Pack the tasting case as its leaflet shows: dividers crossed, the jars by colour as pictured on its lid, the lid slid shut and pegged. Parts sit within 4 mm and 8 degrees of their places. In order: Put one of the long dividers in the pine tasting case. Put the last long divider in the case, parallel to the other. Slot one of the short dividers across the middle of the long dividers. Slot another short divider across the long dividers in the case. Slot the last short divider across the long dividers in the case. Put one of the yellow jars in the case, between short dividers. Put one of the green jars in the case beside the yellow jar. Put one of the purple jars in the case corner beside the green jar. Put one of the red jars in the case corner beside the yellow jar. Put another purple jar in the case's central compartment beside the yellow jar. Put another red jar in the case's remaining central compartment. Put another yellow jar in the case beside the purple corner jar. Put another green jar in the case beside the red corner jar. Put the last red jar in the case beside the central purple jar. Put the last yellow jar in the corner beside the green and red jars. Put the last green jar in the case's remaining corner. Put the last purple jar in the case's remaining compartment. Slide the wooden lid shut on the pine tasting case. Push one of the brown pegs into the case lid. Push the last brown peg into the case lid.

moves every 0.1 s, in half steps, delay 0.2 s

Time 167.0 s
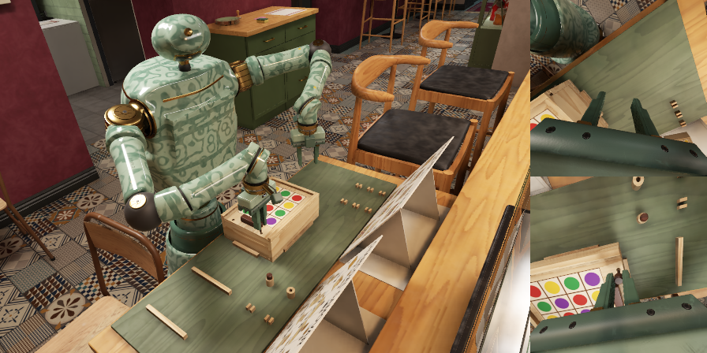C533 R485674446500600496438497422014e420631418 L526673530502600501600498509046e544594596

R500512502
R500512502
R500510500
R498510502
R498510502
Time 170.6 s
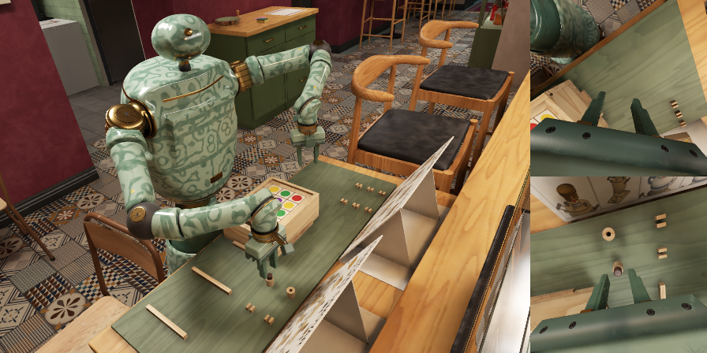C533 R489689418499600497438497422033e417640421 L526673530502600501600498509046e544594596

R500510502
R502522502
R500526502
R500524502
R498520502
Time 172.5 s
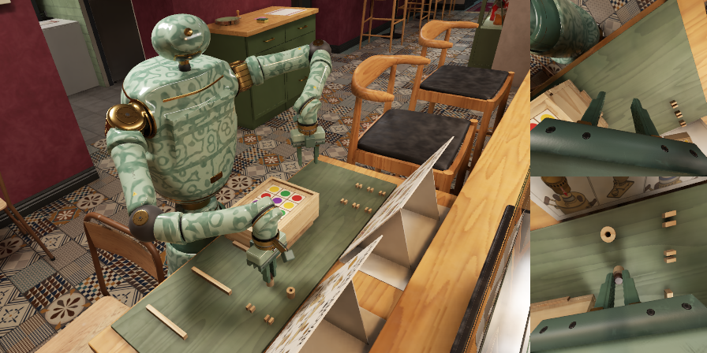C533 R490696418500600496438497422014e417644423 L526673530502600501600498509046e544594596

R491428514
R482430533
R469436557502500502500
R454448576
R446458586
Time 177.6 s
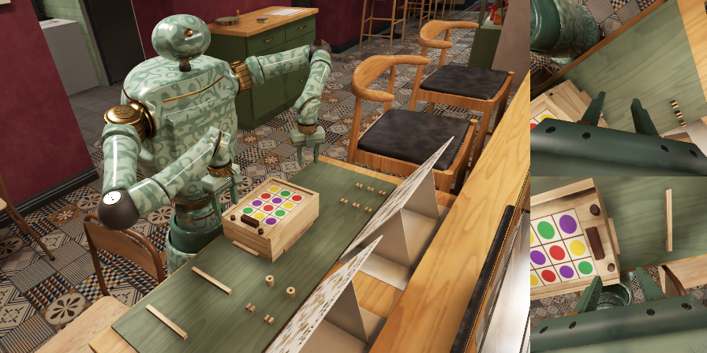C533 R458665458500600496438497422059e402621411 L526673530502600501600498509046e544594596

R456476468
R468484476
R481490485
hold
hold
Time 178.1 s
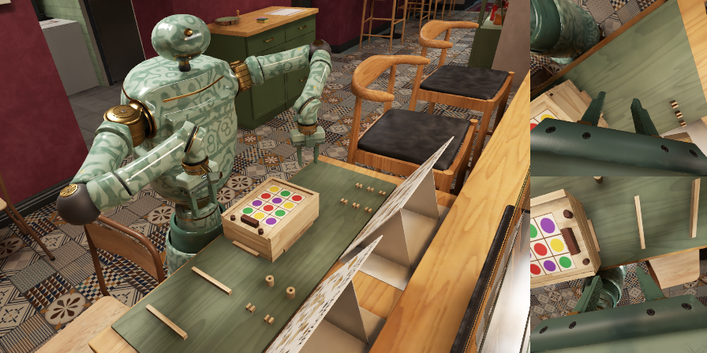C533 R446658449500600496438497422059e388617410 L526673530502600501600498509046e544594596

hold
R498500500
hold
hold
hold
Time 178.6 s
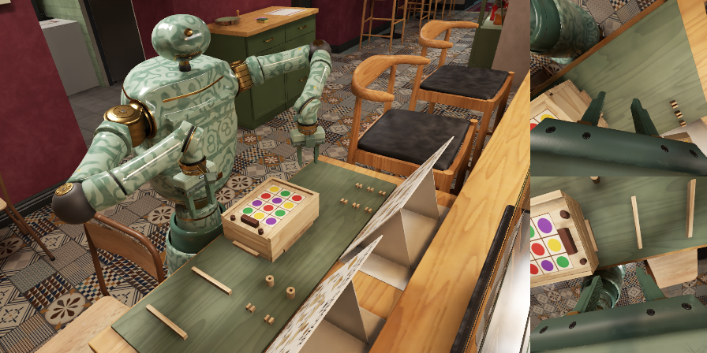C533 R445658449500600496438497422059e387616410 L526673530502600501600498509046e544594596

hold
hold
hold
hold
hold
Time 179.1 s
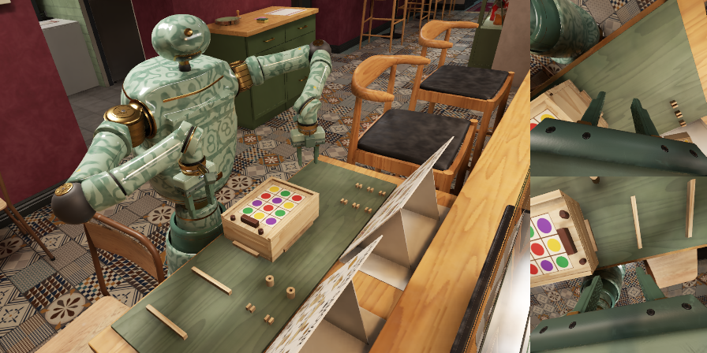C533 R445658448500600496438497422059e386616410 L526673530502600501600498509046e544594596

hold
hold
hold
hold
hold
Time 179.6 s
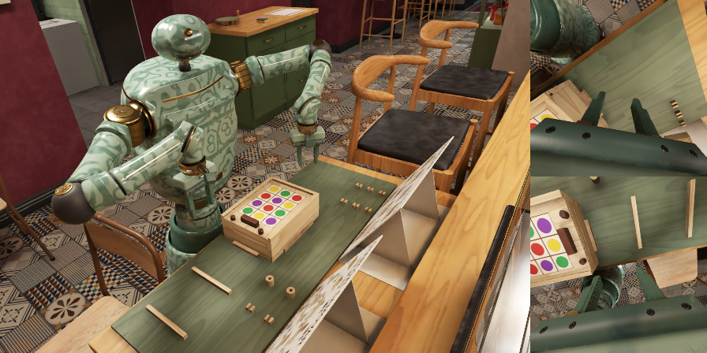C533 R445658448500600496438497422059e386616410 L526673530502600501600498509046e544594596

done
